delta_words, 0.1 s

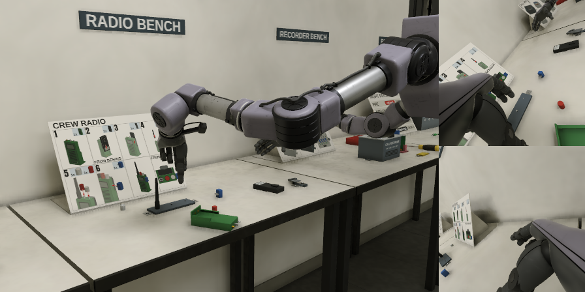R 204 324 1633, -45 50 -74, -85 0 52, 96, tips 15 -12 123, 26 105 124, 5 106 125, -16 106 122, -40 102 103. L -111 291 1125, 4 100 9, 9 9 -99, 85, tips 15 4 125, 25 -96 126, 5 -97 125, -11 -40 66, -27 -37 60. Base. Camera 1229, 0 19 98, 100 1 0

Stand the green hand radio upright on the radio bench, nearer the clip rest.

Rt500500500 L right 1 down 17 near 13 cw 13 tipleft 8t500500500i500500500m500500500r500500501l500500500 B500500500
